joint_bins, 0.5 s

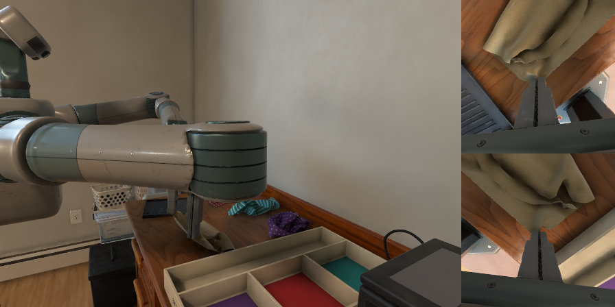R joints 95 56 -95 133 -85 88 -137, 427 -260 79, -8 0 -100, 55 -84 -4, 2. L joints 102 6 -102 112 102 -75 63, 434 -71 79, -8 0 -100, -63 -78 5, 2. Torso joints 578. Base. Camera 158 -876 423, 52 84 -18, 85 -52 2

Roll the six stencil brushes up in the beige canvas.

136 126 127 122 136 130 124 6 131 129 133 123 133 123 113 8 127 128 128 128
